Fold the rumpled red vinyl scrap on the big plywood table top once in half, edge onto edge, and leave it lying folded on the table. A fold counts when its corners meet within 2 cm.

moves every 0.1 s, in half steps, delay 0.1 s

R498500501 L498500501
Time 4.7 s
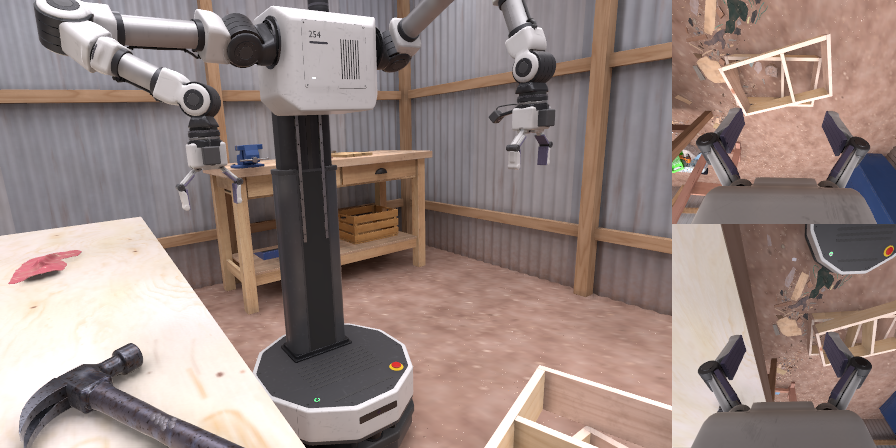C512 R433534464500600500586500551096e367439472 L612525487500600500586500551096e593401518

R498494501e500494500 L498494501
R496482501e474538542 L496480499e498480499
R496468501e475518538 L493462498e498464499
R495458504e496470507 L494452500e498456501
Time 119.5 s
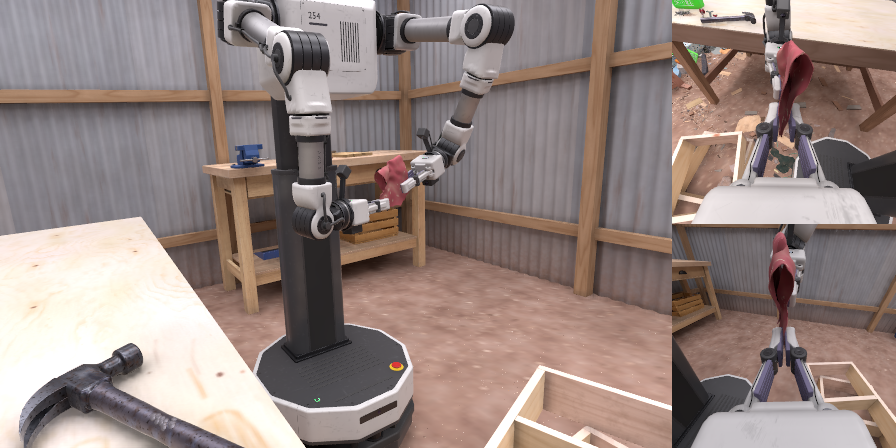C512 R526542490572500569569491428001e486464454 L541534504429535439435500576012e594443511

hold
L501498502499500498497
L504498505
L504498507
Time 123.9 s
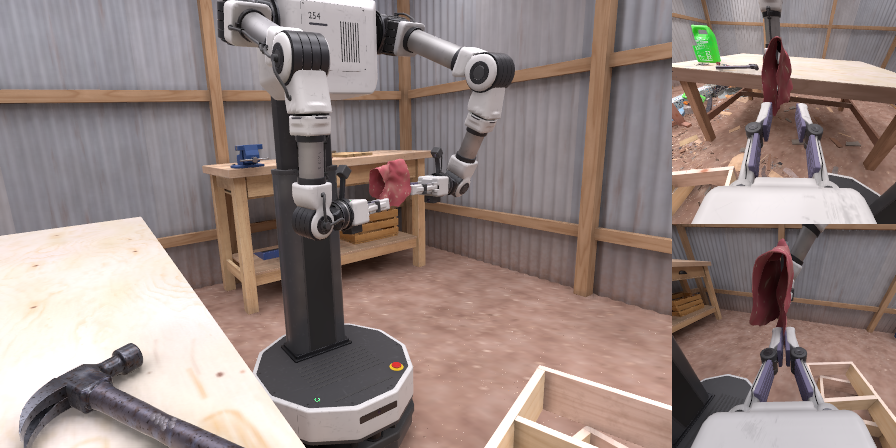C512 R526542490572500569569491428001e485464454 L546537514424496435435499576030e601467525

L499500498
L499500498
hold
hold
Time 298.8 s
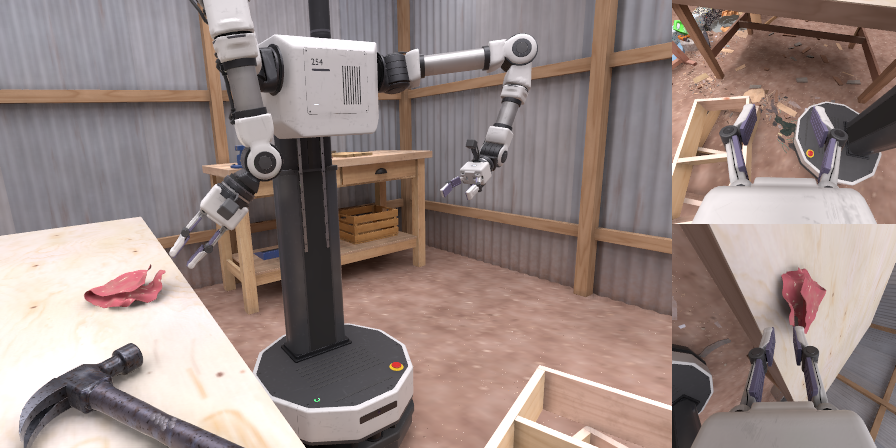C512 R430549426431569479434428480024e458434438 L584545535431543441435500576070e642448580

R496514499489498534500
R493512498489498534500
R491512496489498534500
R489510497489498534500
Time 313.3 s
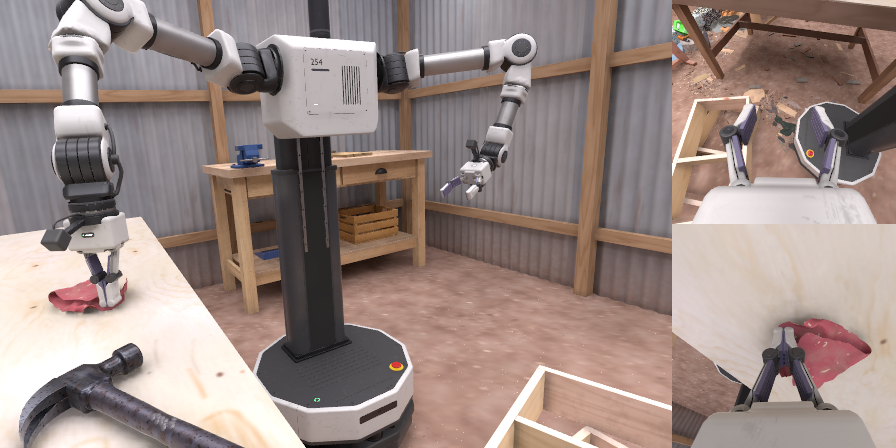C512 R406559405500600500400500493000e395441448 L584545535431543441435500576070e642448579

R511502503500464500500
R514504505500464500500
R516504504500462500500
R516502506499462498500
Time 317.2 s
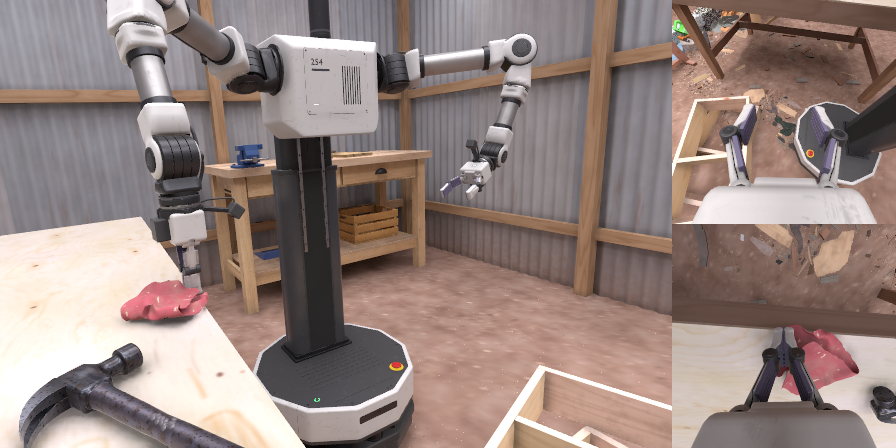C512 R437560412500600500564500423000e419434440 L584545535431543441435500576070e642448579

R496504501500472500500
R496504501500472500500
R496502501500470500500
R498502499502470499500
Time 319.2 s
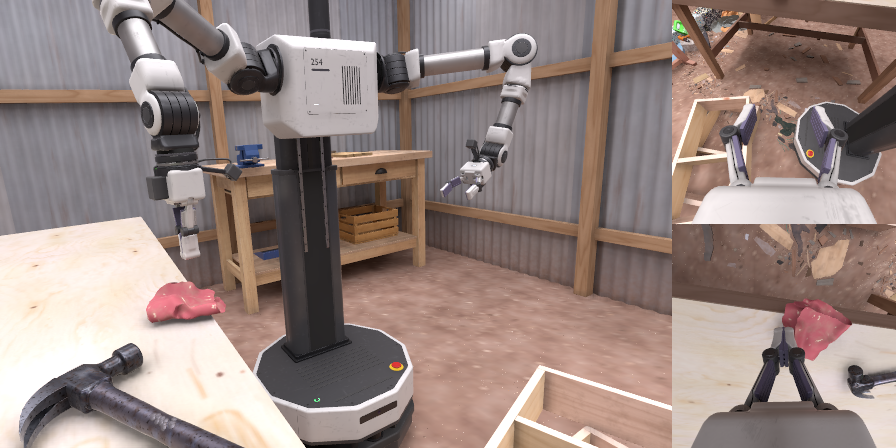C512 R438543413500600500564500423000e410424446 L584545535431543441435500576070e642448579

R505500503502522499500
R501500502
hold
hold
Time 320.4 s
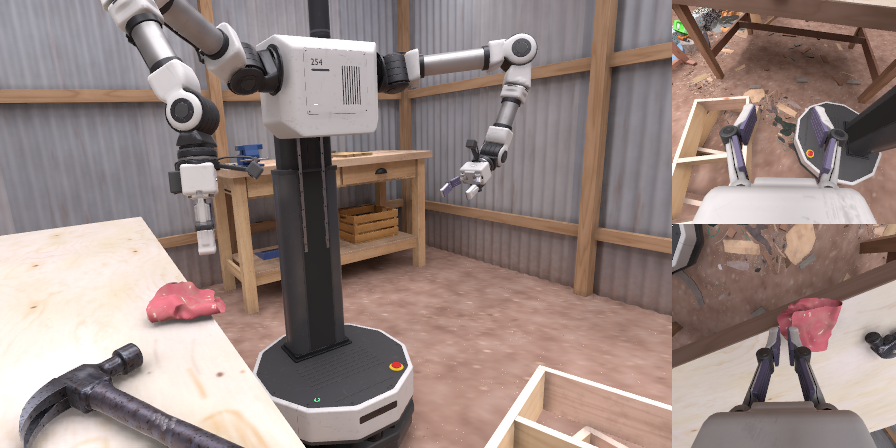C512 R445542416503598482521481404010e409422447 L584545535431543441435500576070e642448579

R515500508478530496500
R515500508477530498500
R515502508477530500503
R516502506477530500505
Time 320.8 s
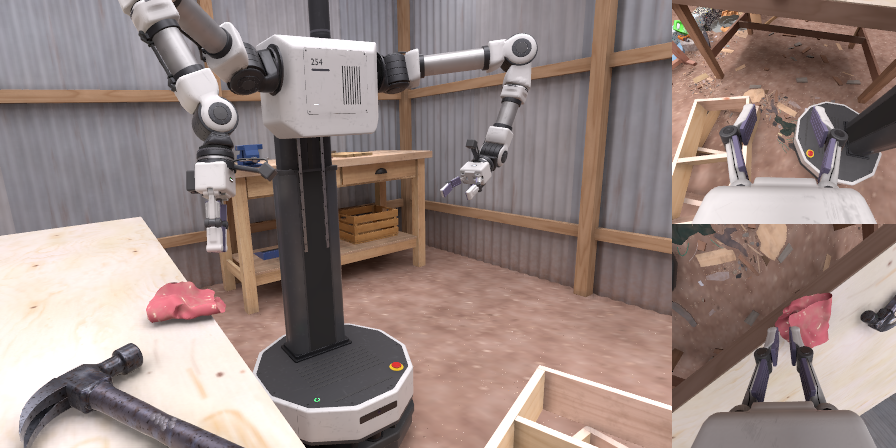C512 R448542418498594465498465406013e417421445 L584545535431543441435500576070e642448579

R514502506478530502500
R512502507478530504500
R510504506479530506500
R510508506479530506500
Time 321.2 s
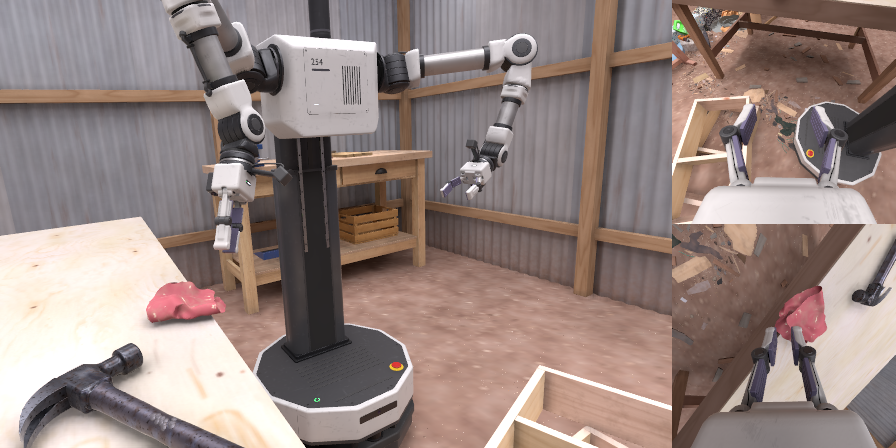C512 R452543419487587452479450416018e437421441 L584545535431543441435500576070e642448579

R509514504479532508500
R507516502480530510500
R505518503482530509500
R502522501482530511500
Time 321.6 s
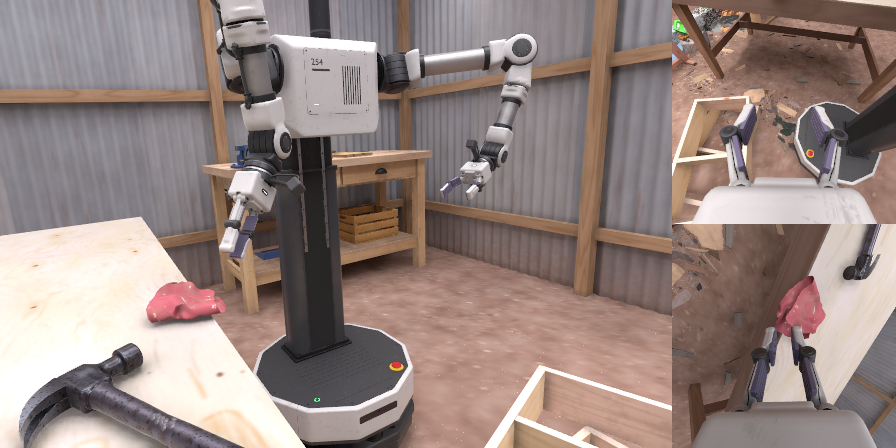C512 R454546420471577444465437431018e462426442 L584545535431543441435500576070e642448579

R501524502481530514500
R501524502483530513500
R502524499483530515500
R502526499483528515500
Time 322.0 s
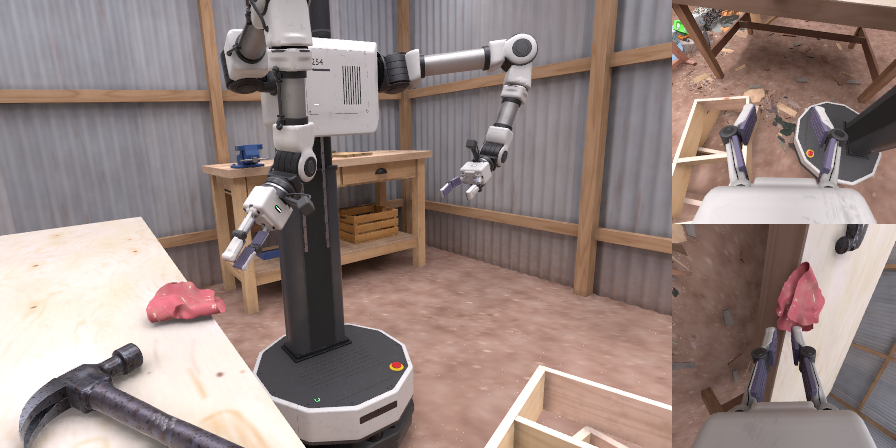C512 R455551420451566443457425450018e481437445 L584545535431543441435500576070e642447580

R501532502481516520500
R501534502478506525500
R501530504475500528500
R499522504476498525500
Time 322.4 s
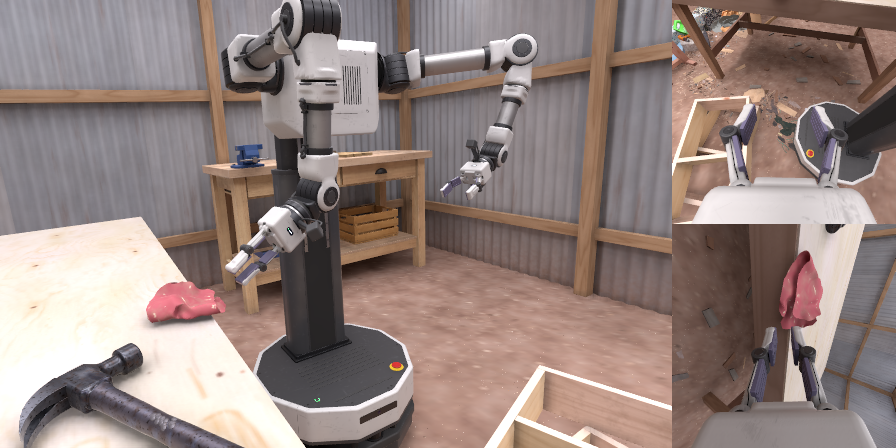C512 R456557420435549442464413467018e492452449 L584545535431543441435500576070e642447580

R499512502486498516500
R498502501495500505500
R498500501
hold
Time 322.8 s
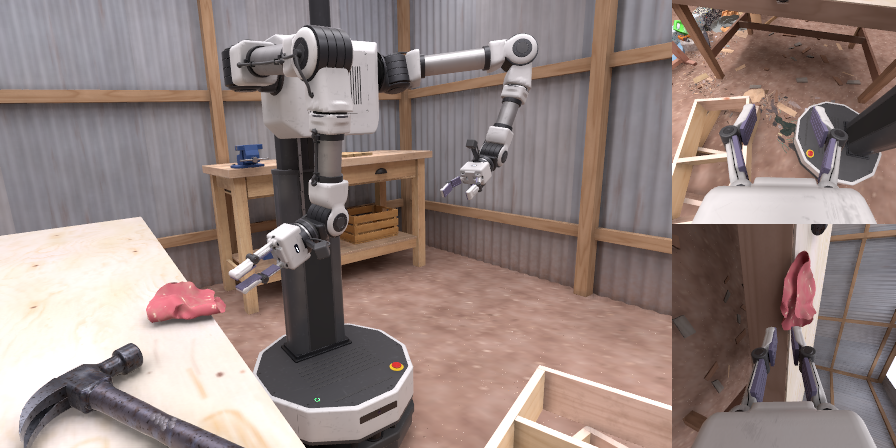C512 R456560420430534437475406477018e496464452 L584545535431543441435500576070e642447580

R498500501498500501503
R498502499495500505500
R498504499491498511500
R501508498484498517500
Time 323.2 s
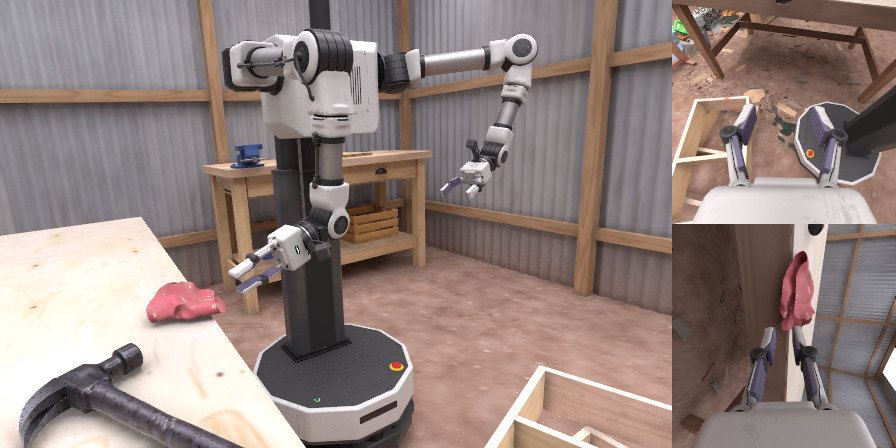C512 R456560420429530437478405480021e496465452 L584545535431543441435500576070e642447579

R501512496479500522500
R499516488477500523500
R495518483478498525500
R491518482478498525500
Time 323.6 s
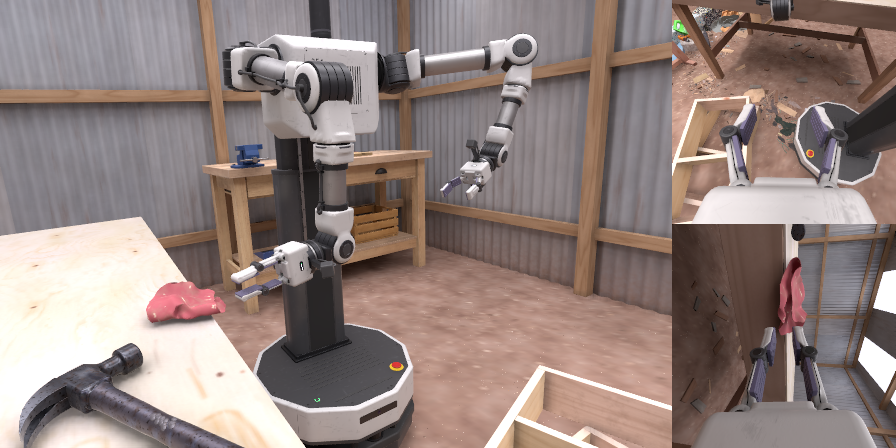C512 R457563418426508434494400494021e495478454 L584545535431543441435500576070e642447579

R486516481478500525500
R484514481478498525500
R485512483478498525500
R486508487478498525500
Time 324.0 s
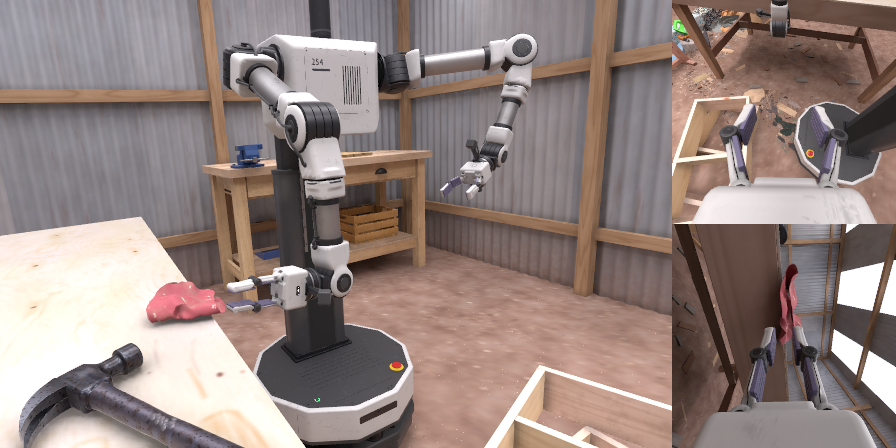C512 R454566414426483435513401511021e489496457 L584545535431543441435500576070e642447580

R488504493479498522500
R491502498487498514500
hold
hold
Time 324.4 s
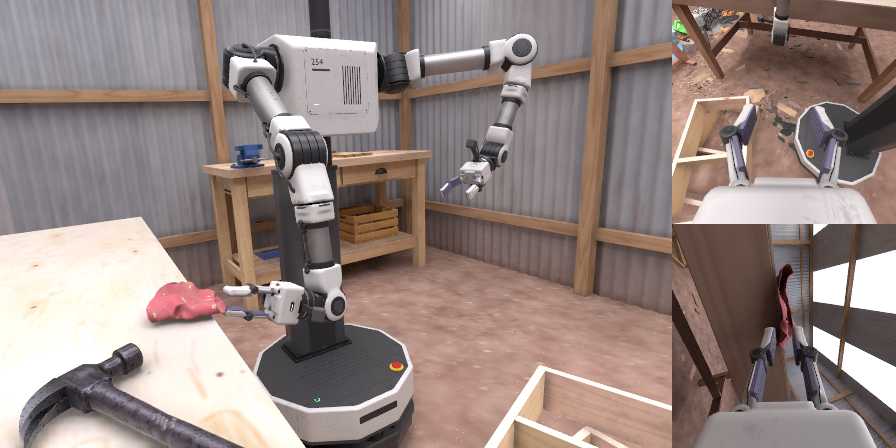C512 R453567412430466438525406522021e481509462 L584545535431543441435500576070e642447580

R494500493500498500500
R489498489
R485496490500498500500
R487494491500498500497
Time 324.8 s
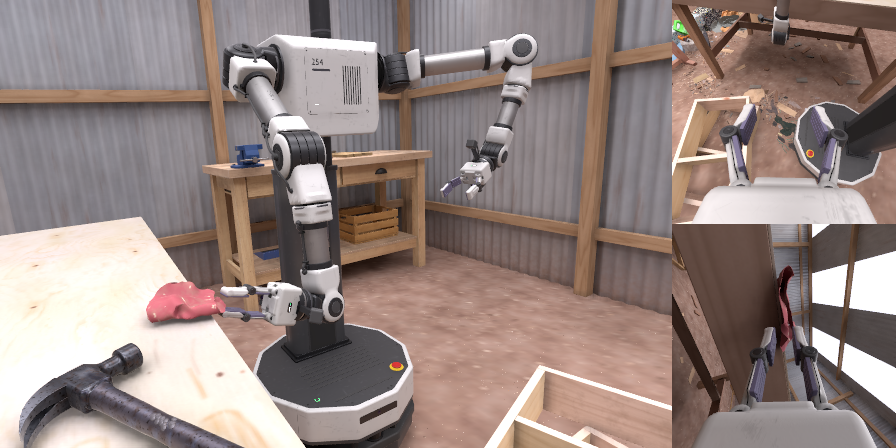C512 R452567411430466437525406523021e480510462 L584545535431543441435500576070e642448579

R490496493
R492496494500500500493
hold
R498498501500500500494
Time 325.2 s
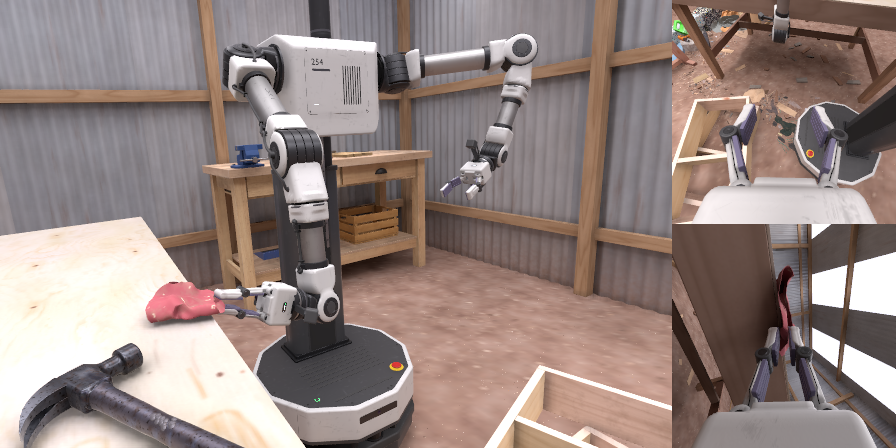C512 R450566409431466437526406523012e479509460 L584545535431543441435500576070e642448579

R498496501500500500494
R498496501
hold
hold
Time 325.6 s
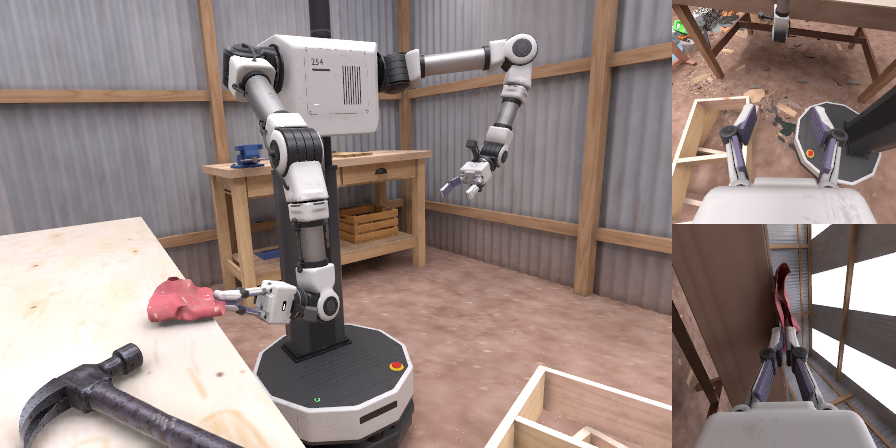C512 R450565409431466436526406523003e479508460 L584545535431543441435500576070e642447579

R498500501500500500495
hold
R498498501
hold
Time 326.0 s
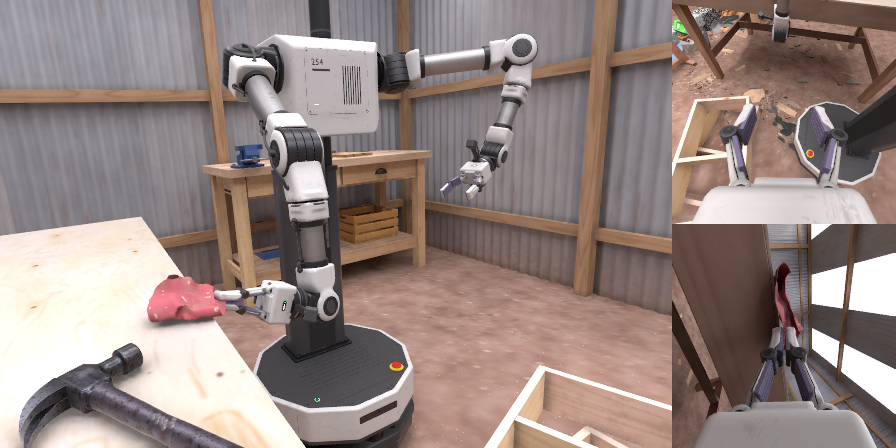C512 R450565409431465436526406523001e479508460 L584545535431543441435500576070e642448579

hold
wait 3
R498498501506502492500
R498492501512504482500
R500482500516504477500
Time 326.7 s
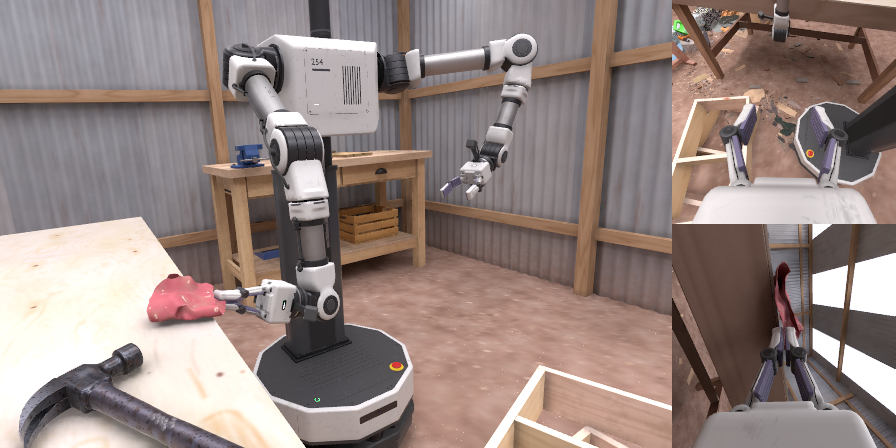C512 R450565409430468436524405521001e480506459 L584545535431543441435500576070e642448579

R499476502522504475500
R492474508524506473500
R483476513523510471500
R475482515522516473500
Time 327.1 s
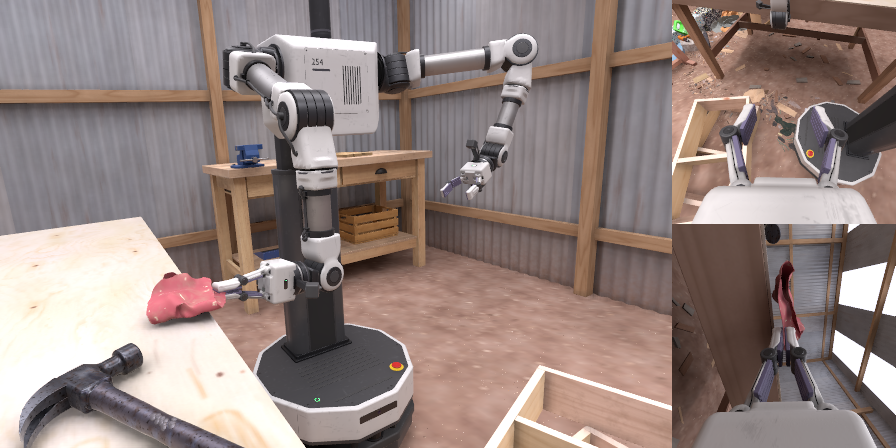C512 R450561410425491434507400506001e486488452 L584545535431543441435500576070e642448579

R467488517520518474500
R460492519518520474500
R455494519518522474500
R453496517517522472500
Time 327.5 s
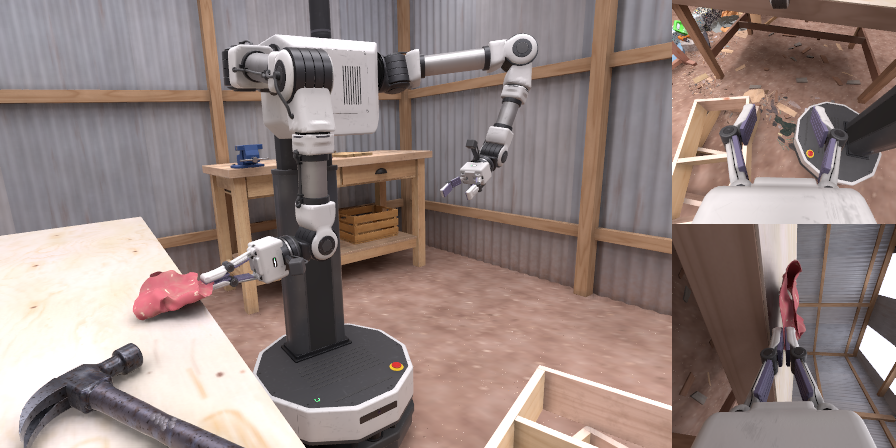C512 R444558414419515444487401492001e486471447 L584545535431543441435500576070e642448579

R452496515515520473500
R452500515515520473500
R452504513515520471500
R454506513512518470500
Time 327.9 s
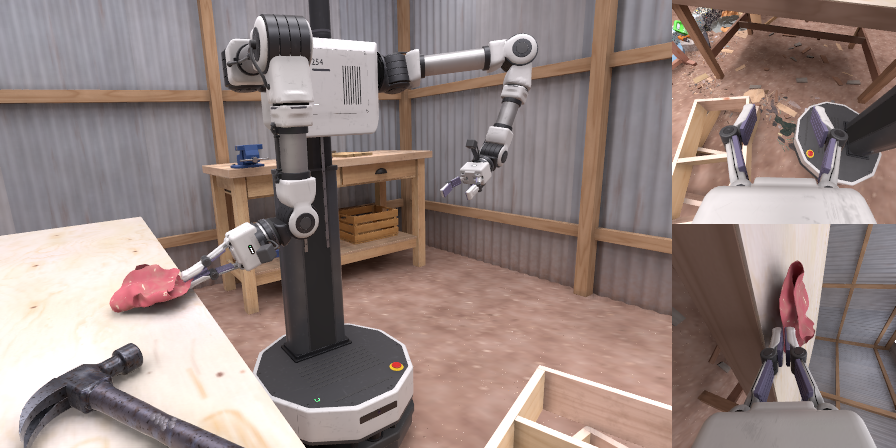C512 R434557417417537459467407484001e477459441 L584545535431543441435500576070e642448579

R460506511512516470500
R467506509514512467500
R476506504514508467500
R486504502511504466500
